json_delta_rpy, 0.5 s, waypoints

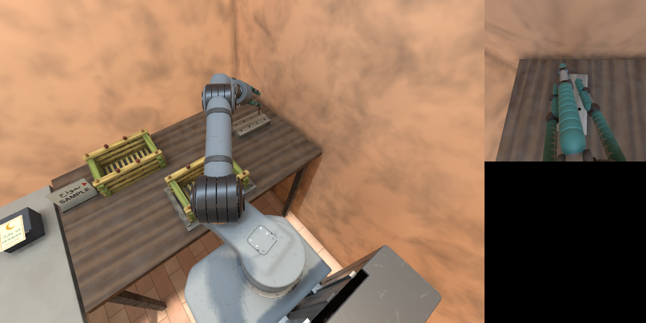R 685 -463 158, 20 -73 -66, -75 -54 38, 45. Base. Camera -1 125 860, 48 -35 -80, -59 -80 0

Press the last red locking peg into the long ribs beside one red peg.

{"arm": {"position": {"x": 3.1, "y": -10.5, "z": -8.8}, "grip": 0.25}, "base": {"forward": 0.0, "left": 0.1, "turn_left": 0.0}}
